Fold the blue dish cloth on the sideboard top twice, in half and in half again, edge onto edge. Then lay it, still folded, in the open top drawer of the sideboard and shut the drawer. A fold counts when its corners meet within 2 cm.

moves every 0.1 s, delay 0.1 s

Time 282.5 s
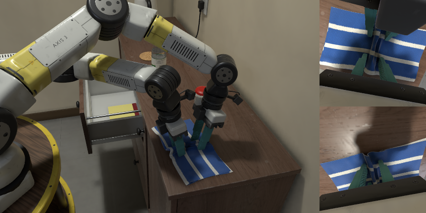C536 R534663418480598491539500408040e467559429 L518663412520598508539500408040e427603446

R499502500500500500506 L497505499500500500506
L498505499
R498502500
hold
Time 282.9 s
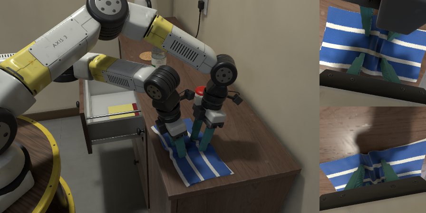C536 R534663418481598491539500408046e467559429 L518663412520598508539500408046e426603446

hold
R498502500500500500496 L498505499500500501497
R499503500 L497505499
R499503500500500500490 L497505499500500500492
R498503500500500500490 L498505499
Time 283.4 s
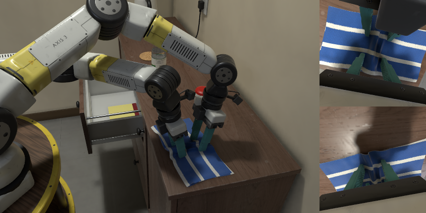C536 R534663418480598492539500408046e467559429 L518663412520598508539500408043e426603446

L498505499500500501497
R499503500
R499503500500500500495 L497505499500501500496
R498503500 L498505499
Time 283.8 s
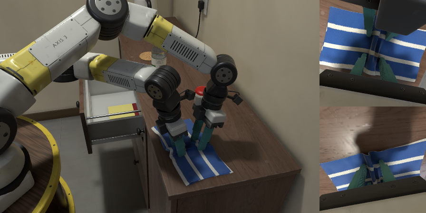C536 R534663418480598492539500408032e467559429 L518663412520598508539500408033e426603446

R498503500500501500496 L498505500500500501496
R499503500 L497505499
R499503499500500500496 L497505499500500500496
L498505500
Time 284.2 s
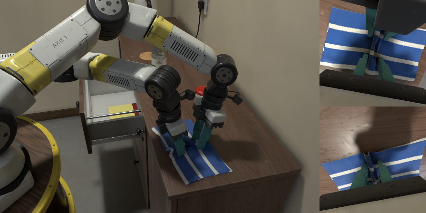C536 R534663418480598492539500408026e467559429 L518663412520598508538500408026e426603446

R498502500500500499496 L498505500500500501496
R499503500 L497506499
hold
hold
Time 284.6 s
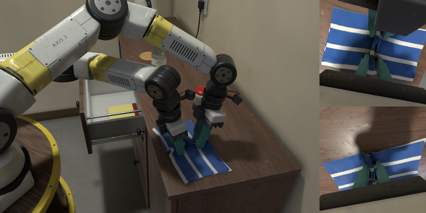C536 R534663418481598492539500408022e467559429 L518663412520598508539500408023e427603446

R500503500500500500509 L496505499500500500509
L496505498
R500503500500500500518 L496505498500500501518
R500502500 L497505499
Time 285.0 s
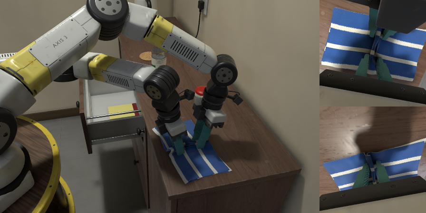C536 R534663418480598492539500408022e467559429 L518663412521598508539500408039e426603447

R500502500500500499522 L497505499499500501509
R500503501 L496505498
R500503501500500499508 L496505498500500501509
R499502500 L497504499
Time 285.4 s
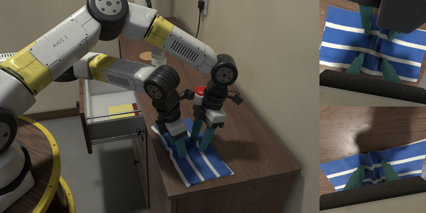C536 R534663418480598491539500408056e467559429 L518663412520598508539499408056e426603446

R499502500500500500508 L497504499500500501507
R500503501 L496505499
R500503501500500499505 L496504499500500500506
R499502500 L497504499
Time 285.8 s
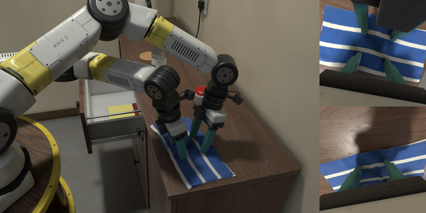C536 R534663418480598491539500408067e467559429 L518663412520598508539500408068e426603447

hold
hold
R498498501 L498500499
R498494501500501500490 L498496499499500501490
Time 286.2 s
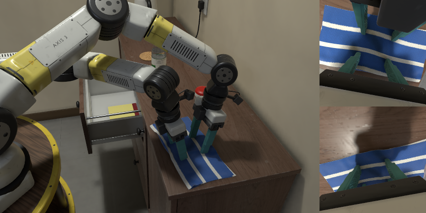C536 R534663418481598491539500408068e467559429 L518663412520598508539500408069e426602447

R498490500500501500490 L498492499500500501490
R498489500500500500477 L499490500500500500490
R498493500 L500492499
R499497501 L499496500500500500483
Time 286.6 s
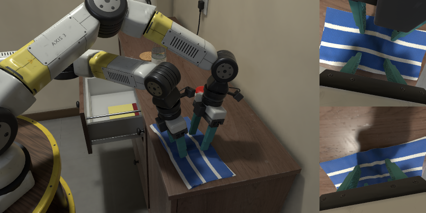C536 R534659419480598492539500408068e466557429 L518660412519598508539500408059e427600447

R499500500 L499501499
R498503500 L499504499
R498505500 L499505499
R499505499 L498505500
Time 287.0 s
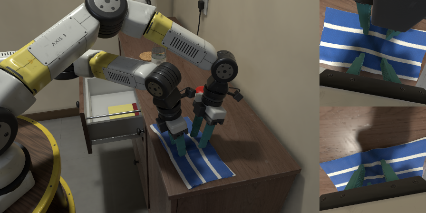C536 R533661419480598491539500408045e466558429 L518661412519598508539500408046e427601446

hold
R499500500
hold
hold
L499499500
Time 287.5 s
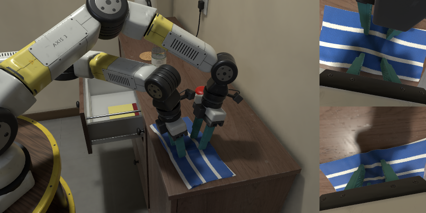C536 R534662419480598492539500408045e467558429 L518662412519598508539500408046e427601446

R498500499 L499501500
R498502499 L500502500
R498503499 L500503500
R499502499500500499497 L499503500500500500495
R499502500500500499496 L498504499
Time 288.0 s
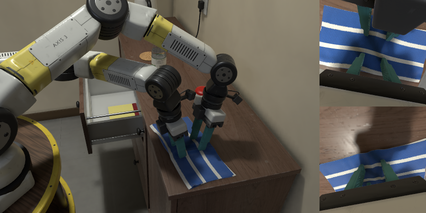C536 R533663419480598492539500408045e467558429 L518663412519598508539500408046e427601446

R499502500500500500490 L498504499500500500490
R499502499500500500496 L498503500500501500490
R498502499500500500497 L499503500
L499504500500500500497
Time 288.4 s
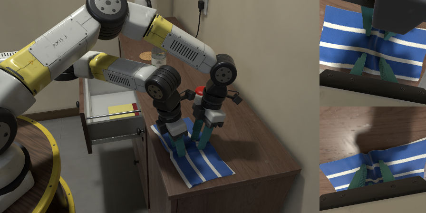C536 R534663419481598492539500408035e467558429 L518663412519598508538500408036e427601446

R499503499499500500490 L498504499500499500490
R498503499499500500490 L498504499500500500495
R498503499500500500490 L499504500500500500497
R498503499500500500496 L498504500
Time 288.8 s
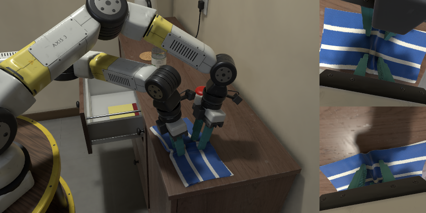C536 R534663419481598492539500408028e467559429 L518663412519598508538499408027e427601446

R499503499
hold
L498504499
hold
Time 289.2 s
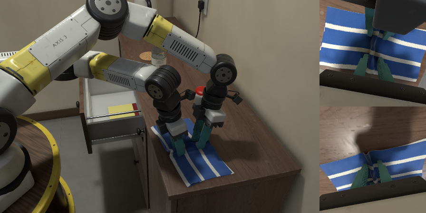C536 R534663419481598492539500408024e467559429 L518663412519598508539499408024e427601446

hold
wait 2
R499503500500500500494 L497504499500500500495
L497505499
R499502500500500500490 L497505499500500500490
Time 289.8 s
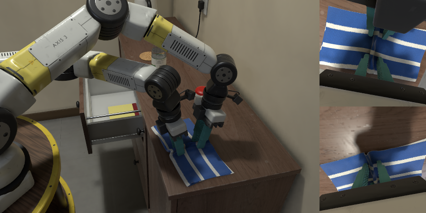C536 R534663419481598492539500408024e467559429 L518663412520598508539499408024e427601447

R499502500500500500490 L498505499500500500490
R499503499500500500494 L498505500500500500496
R499503500 L497505499
R499502500500500500494 L497505499500500501493
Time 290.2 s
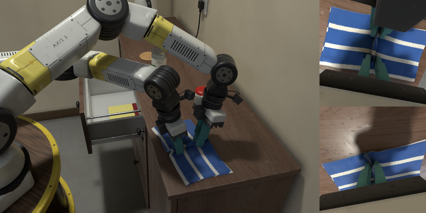C536 R534663419480598492539500408012e467559429 L518663412520598508539499408015e426601447

R499502499500500500494 L498505500500500501493
R498502498 L498505500500500501493
hold
hold
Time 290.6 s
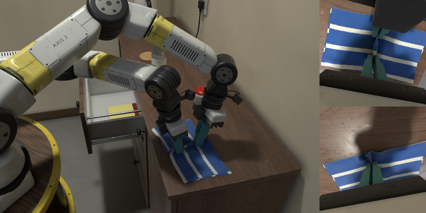C536 R534663419480598492539500408004e467559429 L518663412519598508539500408007e427601446

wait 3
R498500499 L498502500
R498496499 L498498500
R499489499 L498492499
R499483500 L498484499500500499495
R498481500 L498481500
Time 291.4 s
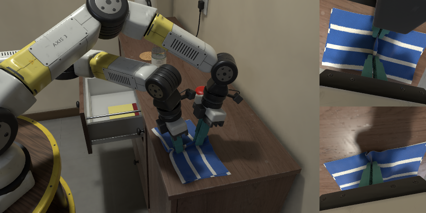C536 R534660419480598492539500408003e466556429 L518661412519598508539500408006e427599447

R498481499 L498481500500500500500
R499485499 L499485499e502496497
R499490500 L499491499
L499496500
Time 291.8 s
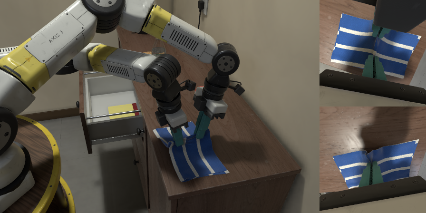C536 R534653419480598492539500408003e465553428 L518654412519598508539499408003e427596447

hold
hold
hold
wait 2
R499500499 L498501500
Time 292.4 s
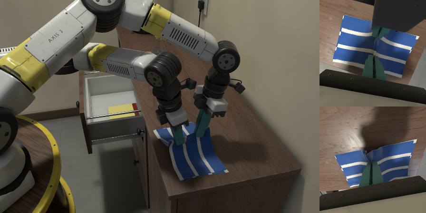C536 R534653419480598492539500408003e465553428 L518653412519598508539500408003e427596447

R499502499 L498503500
R499506500 L499506500
R498509500 L499508499
R498511499 L498511499
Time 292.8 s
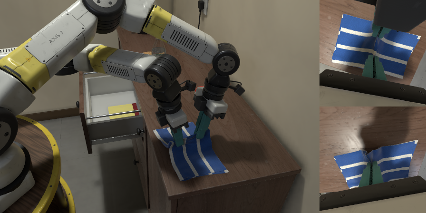C536 R534656419480598492539500408003e466554428 L518656412519598508539500408003e427597447

R499512499 L498513500
R499512500 L499512500
R499510500 L499509500
R499506500500500499500 L499506500
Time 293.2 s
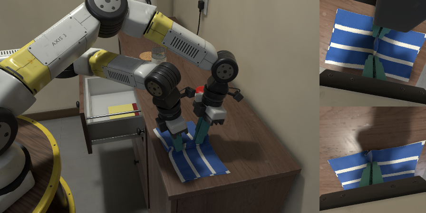C536 R534661419480598492539500408003e467557429 L518661412520598508539500408003e427599447

R499503500 L498504500
R498502500 L498503499
hold
hold
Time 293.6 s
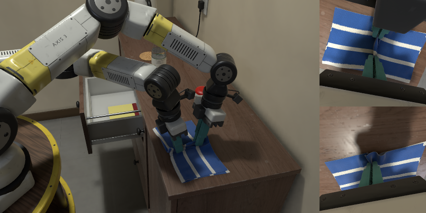C536 R534662419481598492539500408003e467558429 L518662412520598508539500408003e427600447

hold
R499500500
R500501500 L497503499
R500501500500500500510 L497503499500500500510
R498500499 L498503499
R499500499500500500518 L498503499500500501517
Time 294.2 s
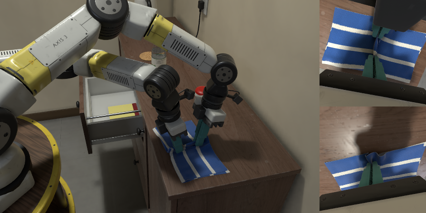C536 R534663419481598491539500408003e467558429 L518663412520598508539500408013e426600447

hold
R499500500500500500511 L498501500500500500507
R498499500 L499501500
R498499500500500500508 L499501500500500500507
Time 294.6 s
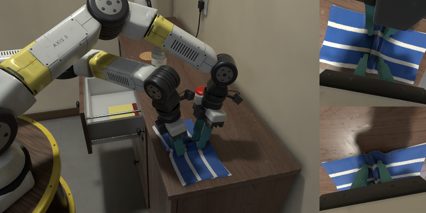C536 R534663419480598491539500408028e467558429 L518663412520598508539500408027e426600447

R499500500
R500500499500500499507 L498501499500500500506
R499499499 L499501500
R498499500500500500504 L499501500
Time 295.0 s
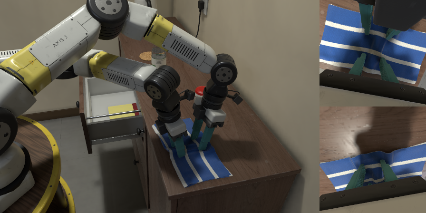C536 R534663419481598491539500408043e467558429 L518663412520598508539500408040e427600447

R499499500 L498500499
R500499500
hold
hold
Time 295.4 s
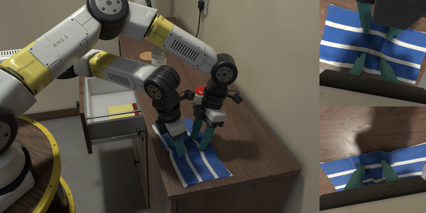C536 R534663419480598491539500408047e467558429 L518663412520598508539500408040e427600447

R499494499
R499490499500500500490
R499489498500500500490
R499490498500500500481
R499493497
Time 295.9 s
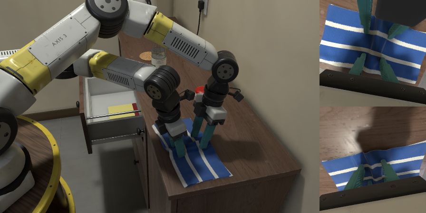C536 R534659418480598491539500408040e467556428 L518663412520598508539500408040e426600447

R499496497
R499500497
R499504499
R499505500
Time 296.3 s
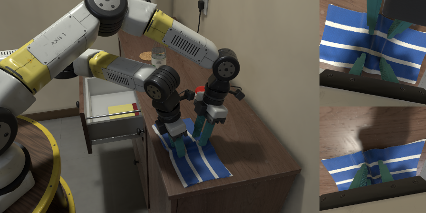C536 R534659417480598491539500408028e467556428 L518663412520598508539500408040e426600447

R499505500
hold
hold
hold
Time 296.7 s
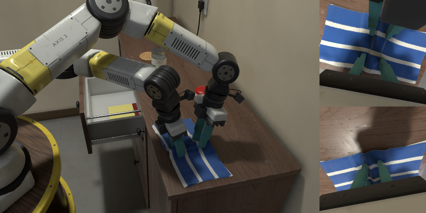C536 R534661418480598491539500408028e467557428 L518663412520598508539500408040e426600447

R499494499501500498497
R499490499502500496490
R499490500503500494500
R499493500503500492489
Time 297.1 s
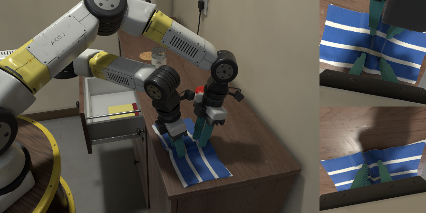C536 R534658417484598493539500408022e464553428 L518663412520598508539500408040e426600447

R500496500503500491500
R500499500503500492500
R500501500502500495500
R499503500501500498500
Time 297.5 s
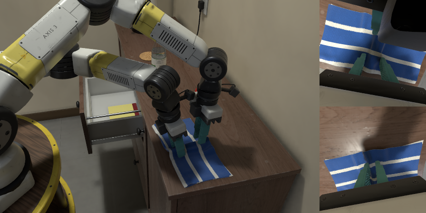C536 R535657418496600498539500408017e460548429 L518663412520598508539500408040e427600447

R498505500
R499507499
R499507499
R499506500
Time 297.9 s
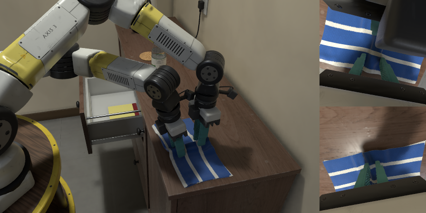C536 R535660418497600499539500408017e461549429 L518663412520598508539500408040e426600447

hold
hold
hold
R498500500
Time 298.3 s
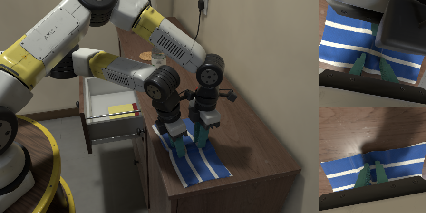C536 R535662418496600499539500408017e461550429 L518663412520598508539500408040e426600447

R498501500
hold
R499501500
R499501500
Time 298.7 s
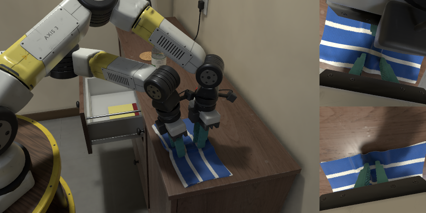C536 R535662418496600499539500408017e461550429 L518663412520598508539500408040e426600447

R499501499
R499500499500500499494
R500501500
R500500501500500500491
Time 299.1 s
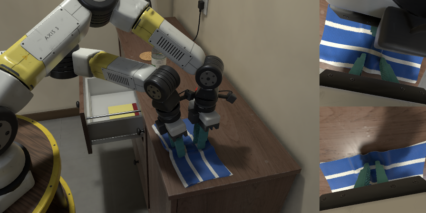C536 R535663418497600499539500408017e461550429 L518663412520598508539500408040e426600447

R498501500500500500491
R498501499500500500495
R498501499
R498502499
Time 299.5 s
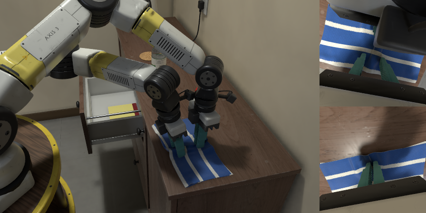C536 R535663418497600499539500408004e461550429 L518663412520598508539500408040e426600447

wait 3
R498501499500500500510
R498500499
R498498500
R498497500500500500511
R499494499
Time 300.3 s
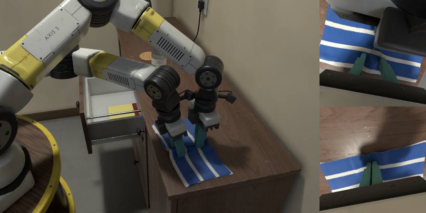C536 R535663418497600499539500408012e461550429 L518663412520598508539500408040e427600447

R499491499500500500519
R498491500
R498493501
hold
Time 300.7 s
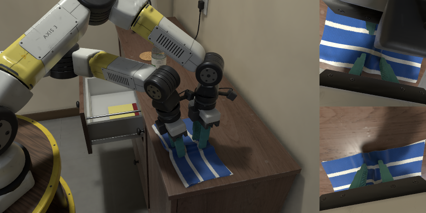C536 R534660418497600499539500408032e460548429 L518663412520598508539500408040e426600447

hold
R499501500
R499504500
R498505500
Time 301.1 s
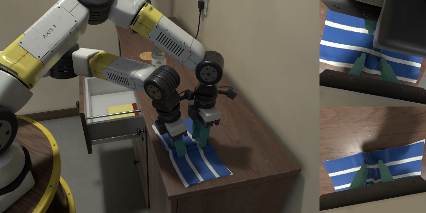C536 R534660418497600499539500408032e460549429 L518663412520598508539500408040e426600447

R498505500
hold
hold
hold
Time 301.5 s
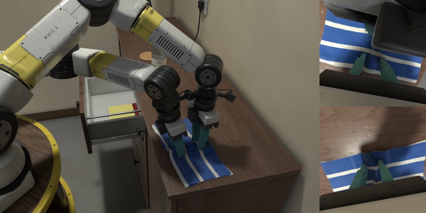C536 R534662418497600499539500408032e461550429 L518663412520598508539500408040e426600447

R499500499 L498501500
L498502500
R499501499 L499504500
R499502500
R500502500 L498504500500500500495
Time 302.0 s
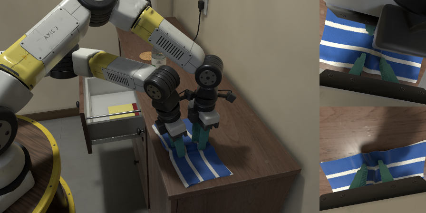C536 R534663418497600499539500408032e461550429 L518663412520598508539500408040e426600447

R500501500
R500501500500500500495 L498504500500500500490
R499502500
R498502500500500500490 L499504500500500500496
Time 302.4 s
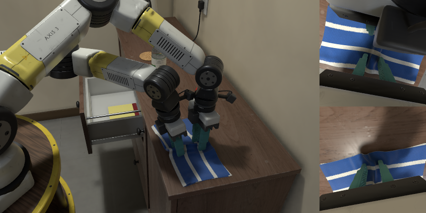C536 R535663418497600499539500408032e461551429 L518663412520598508539499408030e426600447

R499502500500500500490 L498505499
L498505499500500500493
R498502500500500500497 L498504500
R498502500500500500492 L498504500500500501496
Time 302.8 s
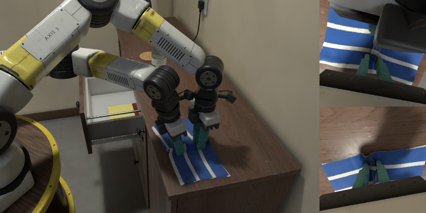C536 R535663418497600499539500408020e461551429 L518663412520598508539499408020e426600447

hold
R499502500500500500497 L498505499500500500494
R498502499 L499504500
R498502499500501500493 L498504500500500500494
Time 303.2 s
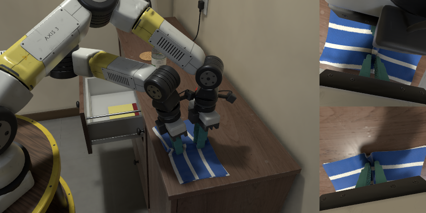C536 R535663418497600499539500408013e461550429 L518663412520598508539500408012e427600447

R499502500500501500494 L498505499500500500494
L497505499
hold
hold
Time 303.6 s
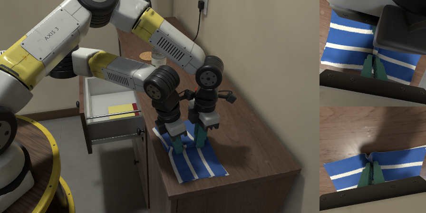C536 R535663418497600499538500408008e461551429 L518663412520598508539499408008e426600447

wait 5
R499500500 L497502499
R499496500 L497498499
R499489500 L498491499
R499483500 L498483499
